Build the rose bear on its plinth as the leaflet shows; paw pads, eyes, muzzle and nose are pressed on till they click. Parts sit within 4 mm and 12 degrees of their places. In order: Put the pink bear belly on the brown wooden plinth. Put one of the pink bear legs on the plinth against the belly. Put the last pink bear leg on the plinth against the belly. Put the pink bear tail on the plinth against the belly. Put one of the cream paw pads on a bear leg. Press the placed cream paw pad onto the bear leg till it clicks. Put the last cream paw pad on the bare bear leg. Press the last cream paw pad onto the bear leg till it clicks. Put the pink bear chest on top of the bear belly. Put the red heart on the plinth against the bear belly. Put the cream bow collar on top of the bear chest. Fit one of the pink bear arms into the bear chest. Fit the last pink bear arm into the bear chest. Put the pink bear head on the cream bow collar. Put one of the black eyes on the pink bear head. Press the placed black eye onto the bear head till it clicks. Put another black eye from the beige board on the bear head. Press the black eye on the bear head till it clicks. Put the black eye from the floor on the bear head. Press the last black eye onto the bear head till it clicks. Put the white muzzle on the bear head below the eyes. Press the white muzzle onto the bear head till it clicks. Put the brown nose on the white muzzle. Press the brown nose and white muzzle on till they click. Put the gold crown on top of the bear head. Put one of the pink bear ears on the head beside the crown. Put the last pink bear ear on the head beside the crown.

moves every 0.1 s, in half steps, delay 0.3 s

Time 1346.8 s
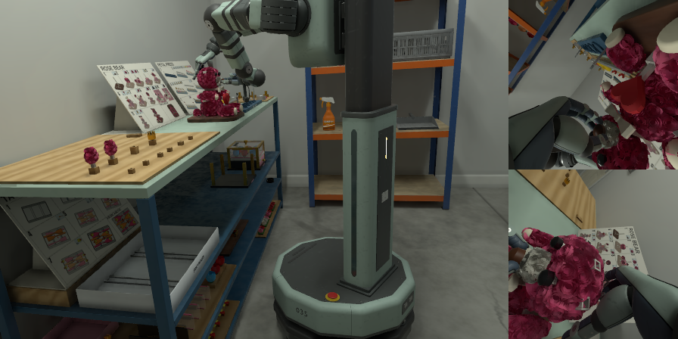C516 R442516685485597519420499440061t512490603i513589604m506537563r492534555e534460663 L466522669404499529471501404014t512474604i520449605m505447604r492464547e472464596

L498498498
L498498500
hold
L500498498
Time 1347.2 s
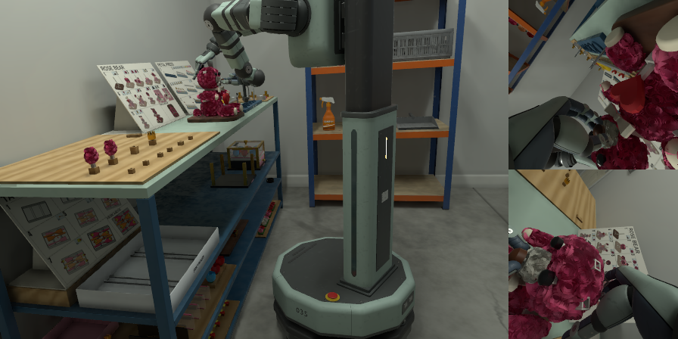C516 R442516685485597519420499440061t512490603i513589604m506537563r492534555e534460663 L466522669404499529471501404012t512473604i520450605m505447604r492464547e471464596

hold
hold
R507498494
R511498494
R511498495
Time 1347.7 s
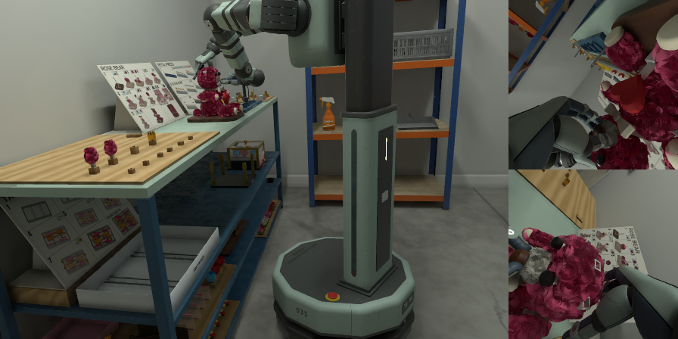C516 R442516685485597519420499440061t512490603i513589604m506537563r492534555e534460663 L466522670404499529471501404012t512474604i520450605m505447604r492464547e471464596

R511498495
R509498496 L498498498
R509498496
R509500496 L496498499
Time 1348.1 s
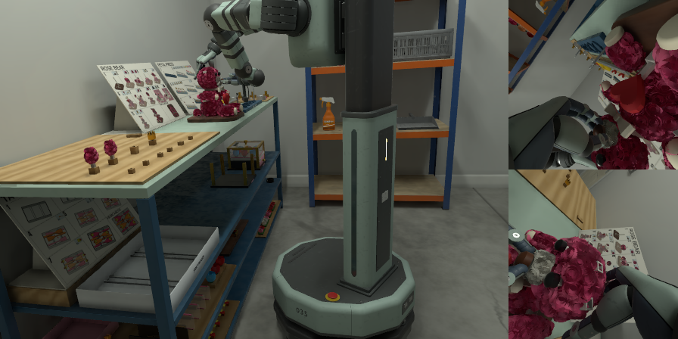C516 R444516685485597519420499440061t512490603i513589604m506537563r492534555e535457664 L466522670404499529471501404012t512474604i520450605m505447604r492464547e471464596

R509500496m499499499
R509500496i501498501 L494496499
R511502494 L490496500
R513502493 L488496501
